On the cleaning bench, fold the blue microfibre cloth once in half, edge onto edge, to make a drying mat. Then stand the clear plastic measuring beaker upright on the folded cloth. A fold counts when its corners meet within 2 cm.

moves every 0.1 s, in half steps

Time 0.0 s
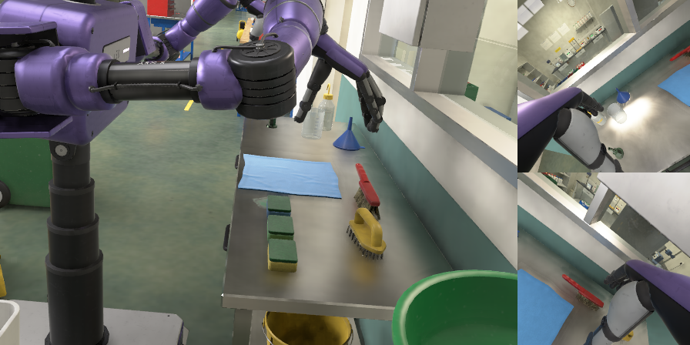C521 R561587588500600500600500499168t526482716i537682718m507683719r478684713l451681680e500540472 L517575765500600500400500499168t526519716i537317718m507317719r478316713l451319680e397581798

R498498498t500501500i500499500m500499500r500499500l500499500 L494500501t500499500i500501500m500501500r500501500
R493504505t500509501i500491501m500491500r500491500l500494504 L497508480500502500500t500491501i500509501m500509500r500509500l500506504
R485516508500502500500t500512501i500486501m500488500r500488500l500492504 L498518456t500487501i500514501m500512500r500512500l500509505
R475528513500502498500t500515501i500487500m500488500r500488500 L499532432502504500500t500485501i500513500m500512500r500512500
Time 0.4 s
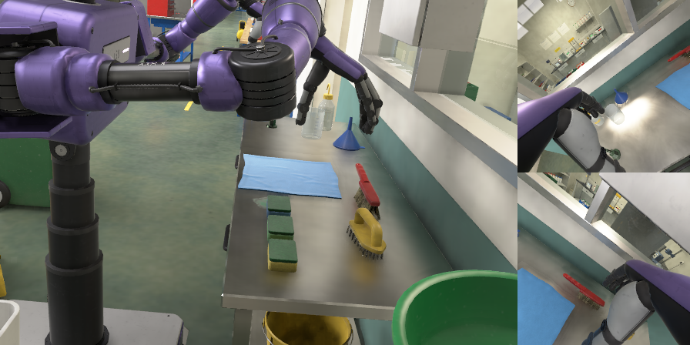C521 R560589589500600500600500498152t526493717i537669720m507673719r478673713l451674684e500541472 L518579759500600500400500499152t527507717i537330720m507327719r478327713l451326684e397581798

R470534518500502498500t500513500i500489500m500488500r500488500 L499538415502506498500t500487500i500512500m500512500r500512500l500504502
R466540520500502498500t500513500i500488500m500488500r500488500l500499501 L498544407t500487500i500512500m500512500r500512500l501509504
R465544523500504500500t500512500i500488500m500488500r500488500l500498501 L498546405498506496500t500487500i500513500m500512500r500512500l501511504e512484500
R465544523498504500500t500513500i500488500m500488500r500488500l500496502 L499544411t500487500i500512500m500512500r500512500l500511504e520496497
